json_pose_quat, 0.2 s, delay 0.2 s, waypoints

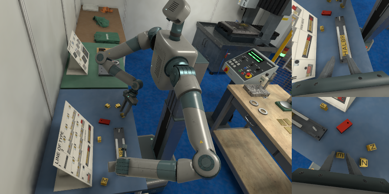R 300 -43 886, 35 14 -93, 35 -94 -1, 46. L 393 410 940, -3 -50 -87, -100 5 0, 46. Camera 512 930 1910, -27 -72 -64, -96 24 14
{"right": {"position": [0.300, -0.043, 0.886], "rotation": [0.038, -0.966, -0.175, -0.189], "gripper": 0.046}, "left": {"position": [0.393, 0.410, 0.940], "rotation": [0.188, 0.666, -0.700, 0.178], "gripper": 0.046}}

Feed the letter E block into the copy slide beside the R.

{"right": {"position": [0.301, -0.044, 0.876], "rotation": [0.034, -0.965, -0.180, -0.189]}, "left": {"rotation": [0.185, 0.666, -0.701, 0.174]}}
